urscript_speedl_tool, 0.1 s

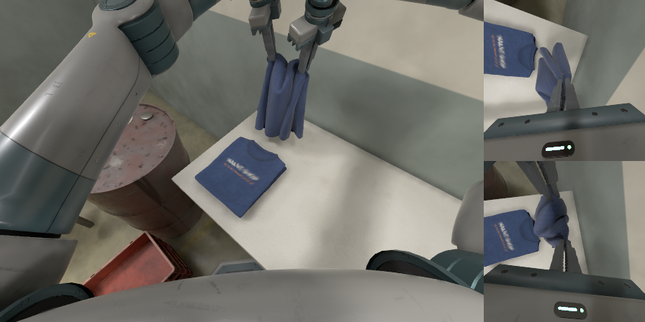R 200 309 582, 13 93 35, 86 -28 43, 5. L 105 309 660, 32 93 18, 27 -27 92, 6. Base. Head -5 55. Camera 1560, 0 82 57, 100 0 0

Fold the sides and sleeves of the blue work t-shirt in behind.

speedl(in_tool([0.000, 0.000, 0.000, 0.00, 0.00, 0.00]), a=5) # right
rq_move(255) # right
speedl(in_tool([0.000, 0.000, 0.000, 0.00, 0.00, 0.00]), a=5) # left
rq_move(245) # left
set_base([0.000, 0.000, 0.00])
set_head([0.00, 0.00])
